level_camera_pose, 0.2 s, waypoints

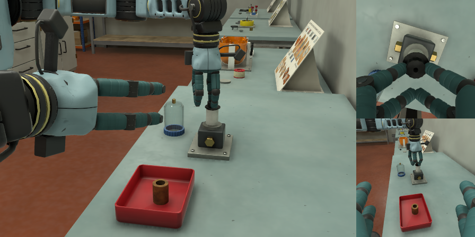R -91 147 463, 35 24 91, 93 1 -36, 112, tips 19 -66 131, 19 66 131, -19 66 131, -19 -66 131. L 64 286 871, 0 100 1, 6 1 -100, 19, tips 19 18 130, 19 -18 131, -19 -6 127, -19 6 127. Base. Camera 410, 0 35 93, 100 0 0
R477537366535524591593501464112t500500500i500500500m500500500r500500500 L516572468500600501506501400019t500500500i500500500m500500500r500500500 B500500500

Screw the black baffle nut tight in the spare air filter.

L517572471500600500445500416005t500485494i500521491m500507496r500493496
